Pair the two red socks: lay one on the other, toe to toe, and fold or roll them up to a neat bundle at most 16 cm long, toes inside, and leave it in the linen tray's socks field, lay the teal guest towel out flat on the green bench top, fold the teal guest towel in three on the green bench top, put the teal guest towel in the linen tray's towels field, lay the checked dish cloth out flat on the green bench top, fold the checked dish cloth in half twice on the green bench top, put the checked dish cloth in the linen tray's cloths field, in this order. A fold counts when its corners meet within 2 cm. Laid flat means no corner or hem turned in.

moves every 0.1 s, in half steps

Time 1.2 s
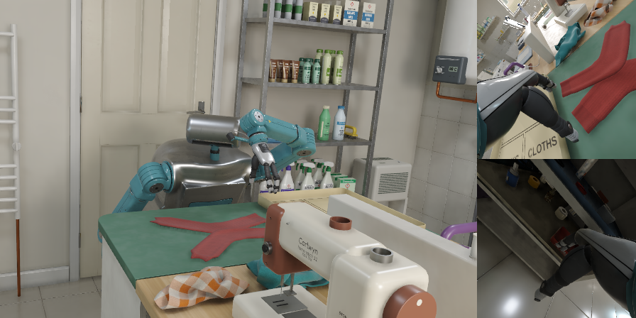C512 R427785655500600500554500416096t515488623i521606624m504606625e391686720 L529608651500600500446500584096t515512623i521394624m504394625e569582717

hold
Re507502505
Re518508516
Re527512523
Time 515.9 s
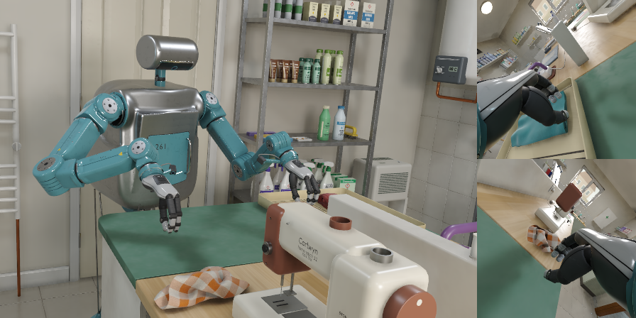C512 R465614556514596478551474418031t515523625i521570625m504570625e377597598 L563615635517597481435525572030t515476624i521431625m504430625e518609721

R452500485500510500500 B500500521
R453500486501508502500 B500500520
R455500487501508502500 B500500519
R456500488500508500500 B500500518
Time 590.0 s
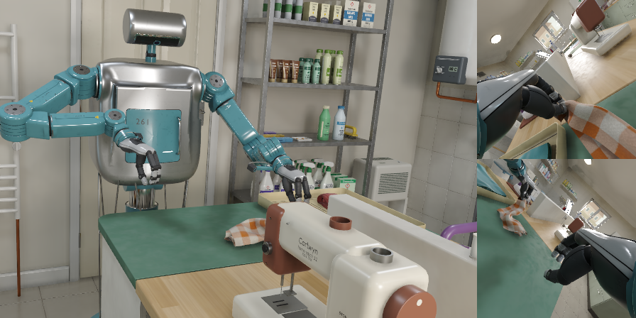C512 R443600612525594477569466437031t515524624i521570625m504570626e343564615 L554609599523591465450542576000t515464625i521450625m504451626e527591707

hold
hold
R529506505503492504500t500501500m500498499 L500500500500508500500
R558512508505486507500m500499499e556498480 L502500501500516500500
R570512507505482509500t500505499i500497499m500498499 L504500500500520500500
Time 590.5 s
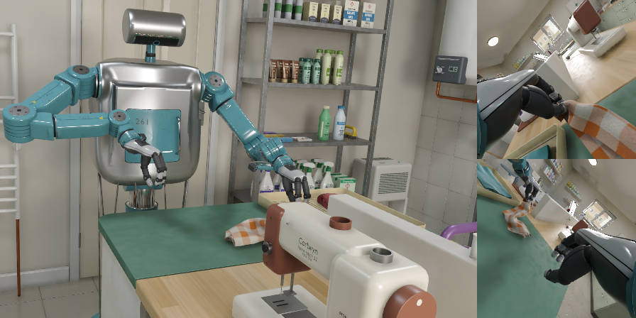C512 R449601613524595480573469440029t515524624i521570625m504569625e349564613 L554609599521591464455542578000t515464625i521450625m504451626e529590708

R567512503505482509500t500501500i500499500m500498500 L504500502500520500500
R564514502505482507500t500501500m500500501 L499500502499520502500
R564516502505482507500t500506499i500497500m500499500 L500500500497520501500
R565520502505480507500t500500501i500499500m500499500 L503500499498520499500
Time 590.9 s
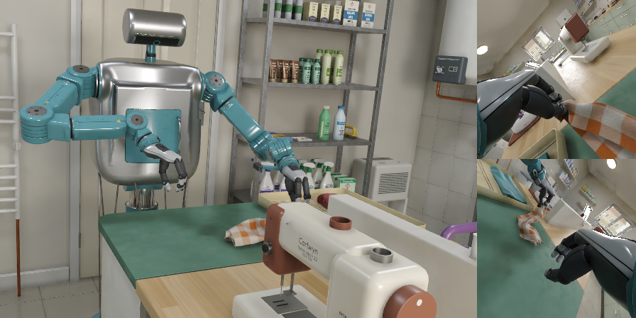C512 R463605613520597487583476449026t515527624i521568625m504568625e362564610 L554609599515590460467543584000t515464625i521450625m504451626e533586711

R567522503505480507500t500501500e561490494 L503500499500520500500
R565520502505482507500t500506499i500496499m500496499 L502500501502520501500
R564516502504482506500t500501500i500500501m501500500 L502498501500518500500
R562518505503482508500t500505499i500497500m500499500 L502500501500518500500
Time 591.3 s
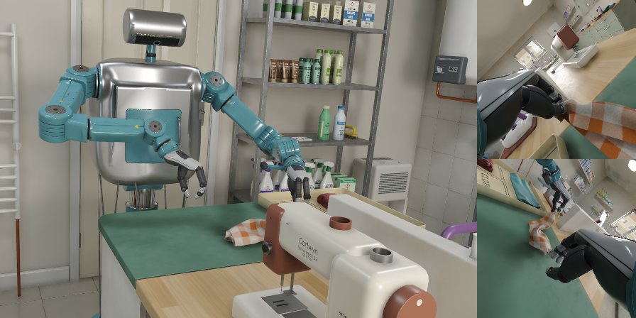C512 R477609614516598493590483461018t516532623i521565625m504565624e376562609 L554609599510591459479542588000t515464625i521450625m504451626e538582712

R563522508503482508500t500496501i500501501m500502501 L500500500500518500500
R563526508503482508500 L502500501500518500500
R562526505501482507500 L501500503500516500500
R563526503501482507500i500501500 L501500503500516500500
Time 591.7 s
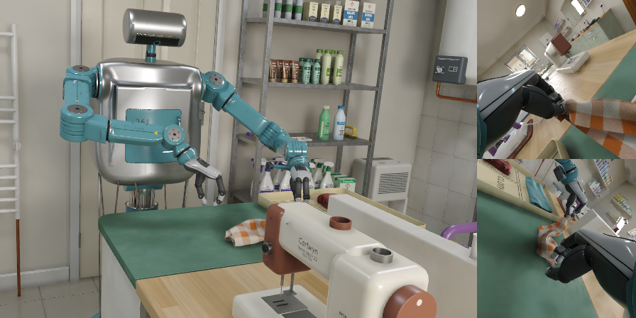C512 R489614615511599497595489472022t515529624i521566625m504566625e390560612 L554609599505591458490542590000t515464625i521450625m504451626e541578713

R562526505503480508500 L500500500499518502500
R561528507502480510500 L503500499499518502500
R559530506500482509500 L503500499500516500500
R557532505501482507500 L502500501502516501500
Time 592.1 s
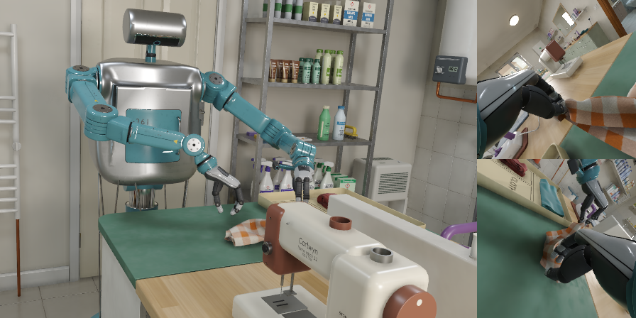C512 R503621617503600500599497487023t515528624i521566625m504567625e407560619 L555609599499590457502543590000t515464625i521451625m504451626e542575712

R553532505501484507500 L502500501500516500500e503492490
R532520502500490504500
R512508499 L500500500500504500500
hold
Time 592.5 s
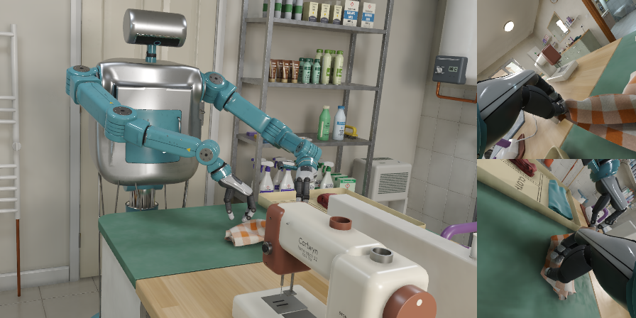C512 R511625617499600501600501495023t515528624i521566625m504567625e417562627 L555609600496590457509543590000t515464625i521451625m504451626e542574710

hold
hold
R500500500
hold
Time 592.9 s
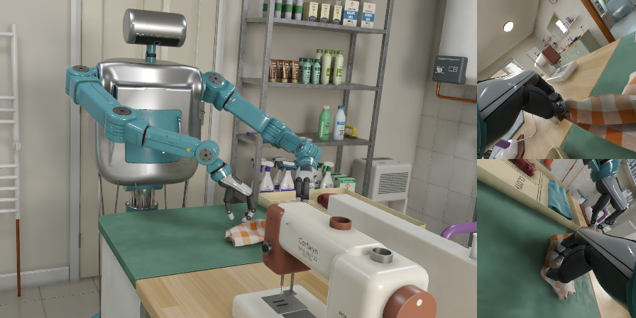C512 R510625617500600501600500495023t515528624i521566625m504567625e417562627 L555609599496590458509543590000t515464625i521451625m504451626e542574710

hold
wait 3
R501506498500496500500
R503512495500490500500
R505514494500488500500
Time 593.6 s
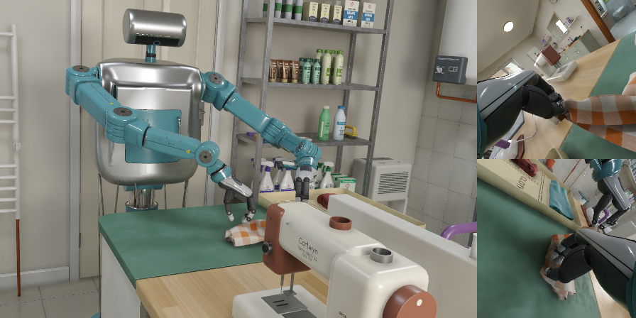C512 R511626617500600501600500499023t515528624i521566625m504567625e418563628 L555609599496590458509543590000t515464625i521451625m504451626e542574710

R505514494498488499500
R505516494498490499500
R504516495500490500500
R502510496500494500500
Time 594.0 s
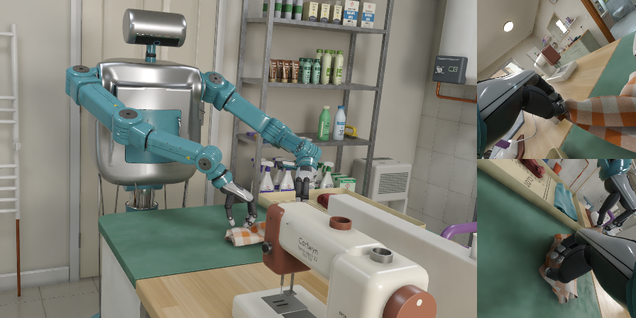C512 R511630615500600500600500507023t515528624i521566625m504567625e422564632 L555609599496590458509543590000t515464625i521451625m504451626e542574710

hold
hold
hold
R501508503
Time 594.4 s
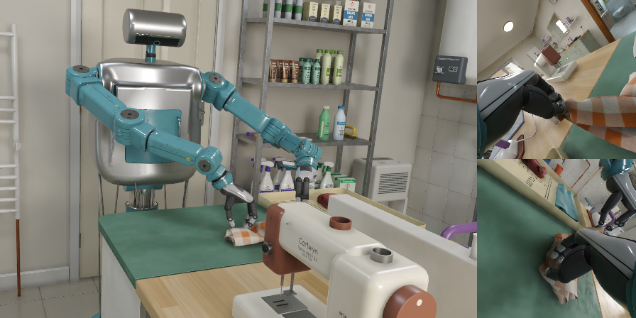C512 R512630615500600500600500508023t515528624i521566625m504567625e422564633 L555609599496590458509543590000t515464625i521451625m504451626e542574710

R501516503
R500520504
R501518503
R501512503
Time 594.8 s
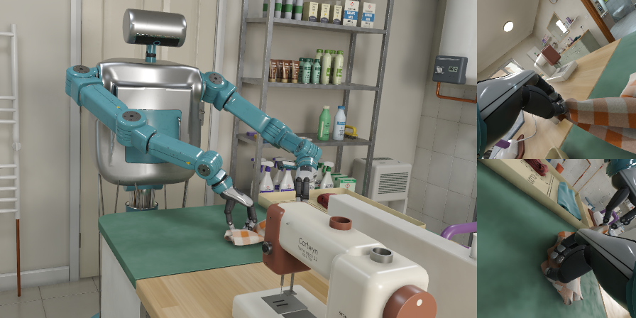C512 R512634616500600500600500507023t515528624i521566625m504567625e424566635 L555609599496590458509543590000t515464625i521451625m504451626e542574710

hold
hold
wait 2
R500502500
R500504500
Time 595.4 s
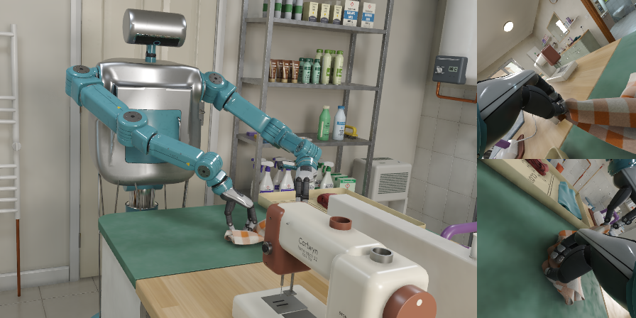C512 R512634616500600500600500507023t515528624i521566625m504567625e424566636 L555609599496590458509543590000t515464625i521451625m504451626e542574710

R500504500
R500504500
hold
R500506500
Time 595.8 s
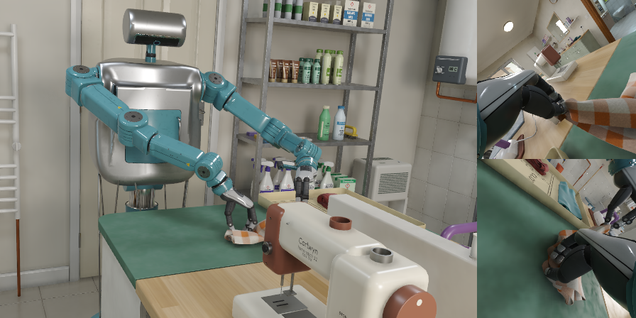C512 R512635616500600500600500507023t515528624i521566625m504566625e424566636 L555609600496590458509543590000t515464625i521451625m504451626e542574710

hold
hold
hold
Rt500505500i500497500m500497501
Ri500496500m500496500
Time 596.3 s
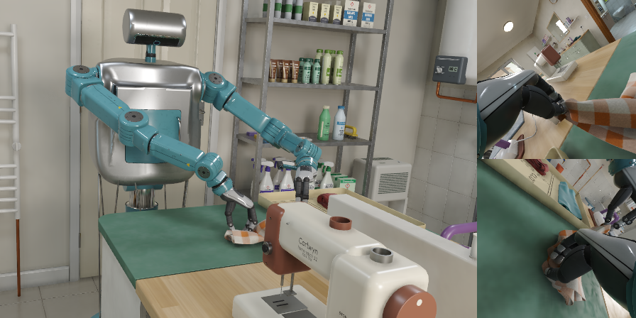C512 R512635616500600500600500508021t515528624i521565625m504565625e425566637 L554609600496590458509543590000t515464625i521451625m504451626e542574710

hold
Rt500504500i500496500m500495500
Rt500504500i500496500
Rt500504500i500496500m500496500
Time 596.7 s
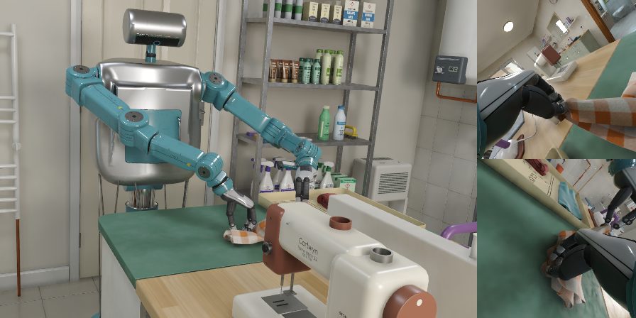C512 R512635616500600500600500508011t516534625i521560625m504560625e425566637 L555609600496590458509543590000t515464625i521451625m504451626e542574710

Rt500505500i500495500m500495500
Rt500505500i500495500
Rt500505500i500495500m500495500
Rt500506500i500494500m500495500
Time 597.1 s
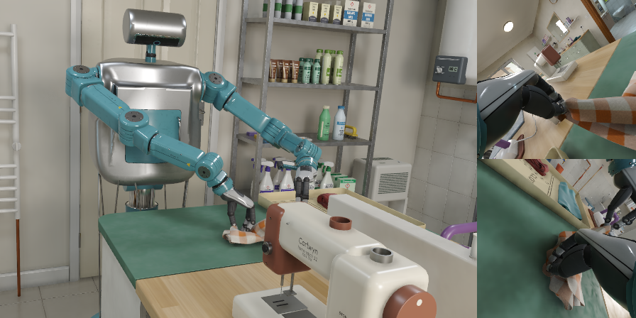C512 R512635616500600500600500508004t516537625i521556626m504556625e425566637 L555609600496590458509543590000t515464625i521451625m504451626e542574710

Rt499507499i500494499m500495500
Rt499509499i500493499m500494500
Rt500505498m500498499
Rt500510496i499495498m501496498
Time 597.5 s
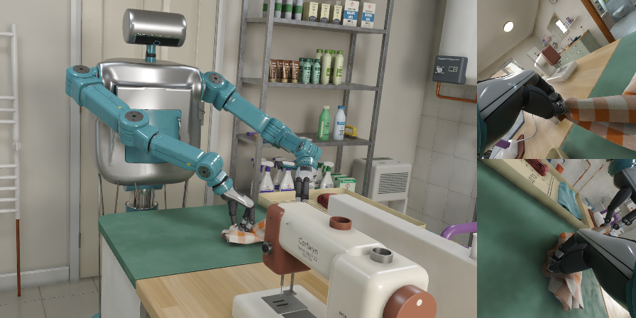C512 R512634616500600500600500508000t515538626i521551626m504554626e425566637 L555609600496590457509543590000t515464625i521451625m504451626e542574710

R495506497t501517494i499492497m501494497
R496506498500500500500t501522492i498489495m501492496
Rm500492497
hold
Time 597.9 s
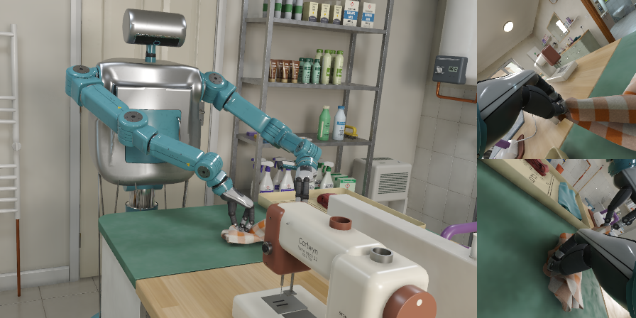C512 R512635616501600500600499508000t515540625i520549625m504554626e424566636 L554609600496590457509543590000t515464625i521451625m504451626e542574710

Rt502520493
hold
R496506498
hold
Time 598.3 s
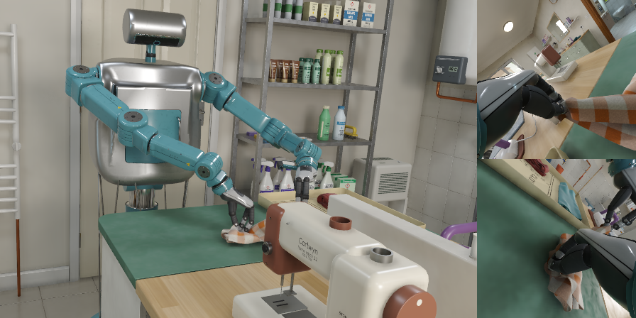C512 R512634616501600500600499508000t514542625i519548624m503554626e424566636 L555609600496590457509543590000t515464625i521451625m504451626e542574710

hold
R498504499
R496496498
R495486497
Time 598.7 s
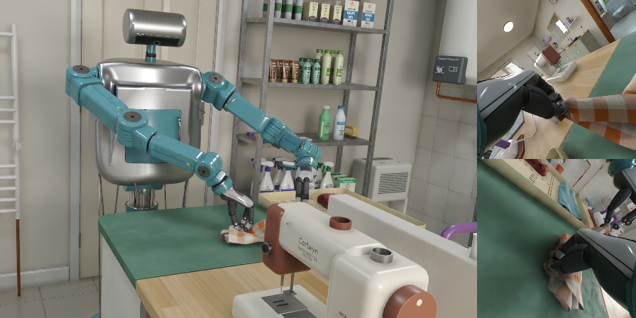C512 R512634616500600500600500508000t514544624i519548625m504551625e423566635 L555609600496590458509543590000t515464625i521451625m504451626e542574710

R493476497501500503500m501496498
R493472497
R494470495501502498500
R492470494500502496500
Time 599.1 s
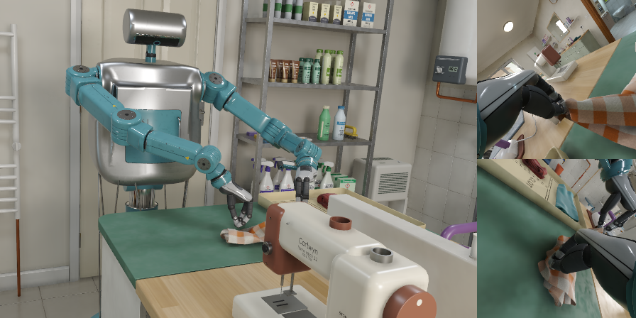C512 R510629615500600500600500507000t513545624i519549625m504549624e419564630 L555609600496590457509543590000t515464625i521451625m504451626e542574710

R486468493500502496500
R484464492500502496500
R481460489502504496500t503508497i501496498m500500499
R482462487502504496500
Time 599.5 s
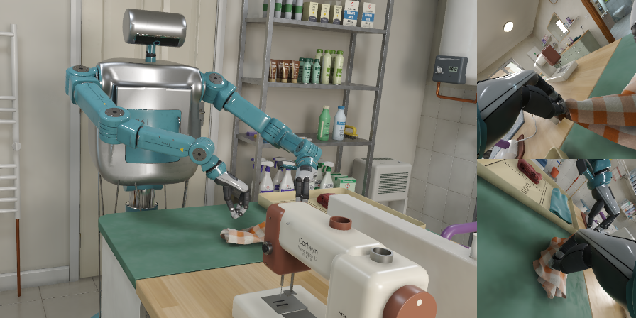C512 R508622614503600500600497506000t513545624i519549625m504549624e412562623 L555609599496590457509543590000t515464625i521451625m504451626e542574710

R488474492t503509497i501494498
Rt503513495i500491497m500497499
Rt502514494i499490496
Rt502510496i499493497m500498499
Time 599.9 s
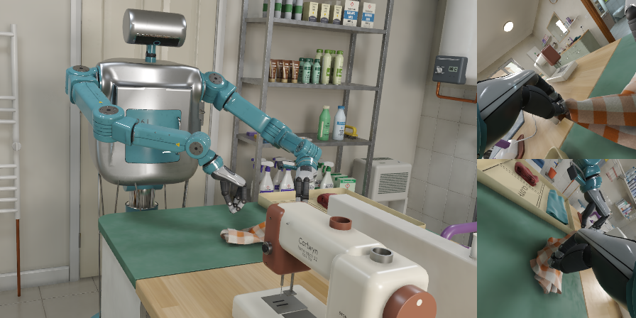C512 R506618613504600500600496504000t514547623i521549625m504550624e409561621 L555609600496590458509543590000t515464625i521451625m504451626e542574710

Rt502507497i499495497m500499499
Rt503508497i499494498m500498499
Rt503511496i499492497m500497499
R500500500500502500500t503512495i499491496
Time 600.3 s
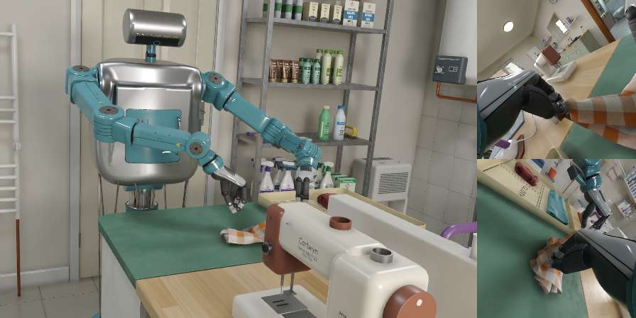C512 R506618613504600500600496504000t514547623i521549625m504550624e410561621 L555609599496590458509543590000t515464625i521451625m504451626e542574710

R501500503500512500500t502505497i500496497m500501499
R504500506500524500500t502493500i500508500m500508500e498488495
R506500510502528501500t502484501i501514502m500512501
R506500510501530503500t501484502i500512501
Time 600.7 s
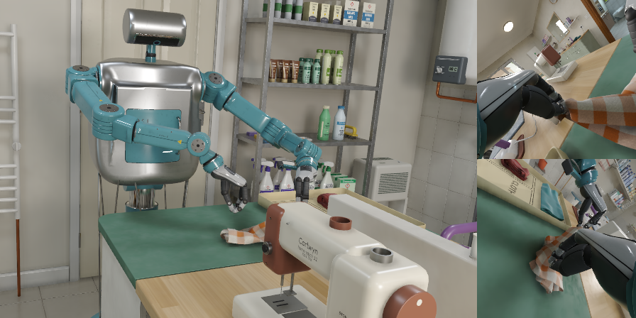C512 R506618614504600500599496490000t514542623i521554625m504556624e409559620 L555609599496590458509543590000t515464625i521451625m504451626e542574710

R505502507501530503500i500508501m500507501
R505502504499530502500
R505504504499530502500
R506504505501530503500
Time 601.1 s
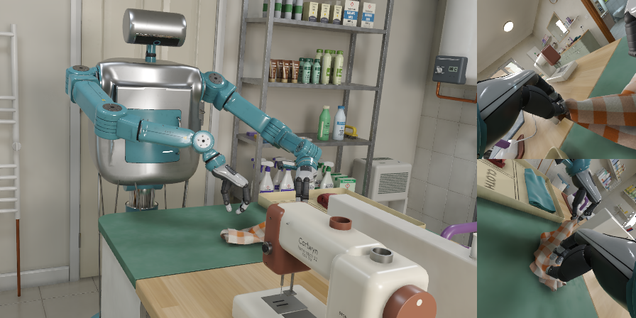C512 R507618615502600500595498468016t515531624i521562626m504563625e411559621 L555609599496590458509543590000t515464625i521451625m504451626e542574710

R506506505501530503500
R505506504501530503500
R503506504500530500500
R504506502500530500500e516498512
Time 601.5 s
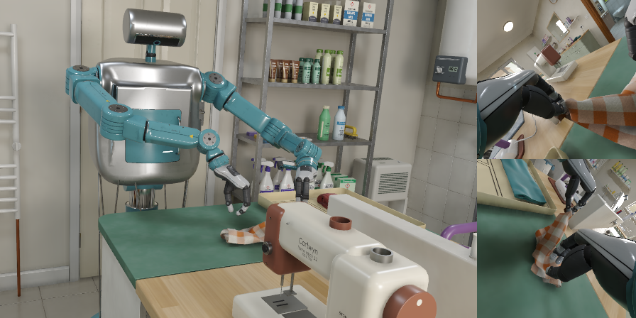C512 R508619616501600500585499447017t515531624i521562626m504563625e415560624 L555609599496590458509543590000t515464625i521451625m504451626e542574710

R504508502500530500500
R505510503500532500500
R505512503500532500500
R503512499500532500500
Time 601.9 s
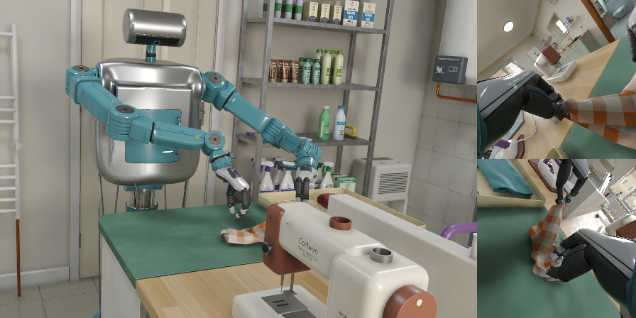C512 R509621616501600500570500429017t515531624i521562626m504563625e419561628 L555609599496590458509543590000t515464625i521451625m504451626e542574710

R502514501500532500500
R504516502500530500500
R504516500499530502500
R503516499499530502500
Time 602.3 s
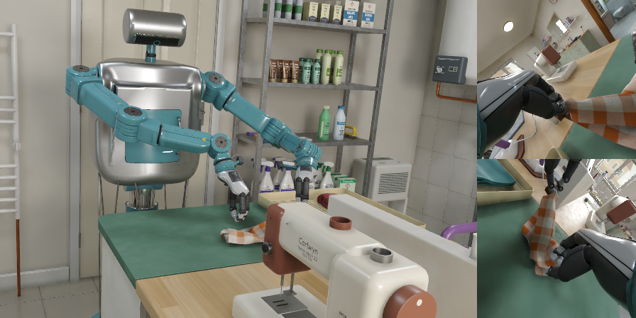C512 R510625616501600500552500415017t515531624i521562626m504563625e424563634 L555609599496590458509543590000t515464625i521451625m504451626e542574710

R502510501500518500500
hold
hold
hold
